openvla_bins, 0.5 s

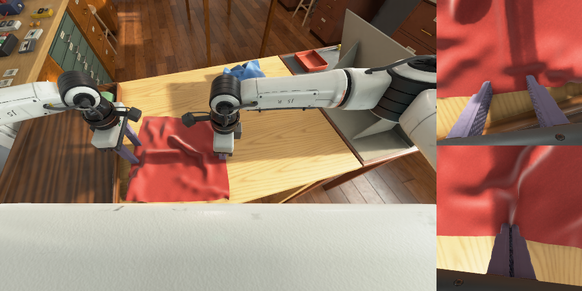R 14 31 552, 0 50 87, 4 -87 50, 2. L -278 20 558, 0 50 86, 8 86 -50, 55. Base. Head 0 60. Camera 506, 0 -50 -86

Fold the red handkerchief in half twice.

128 128 128 128 128 128 2 129 123 122 128 128 128 111 128 128 128 128 128
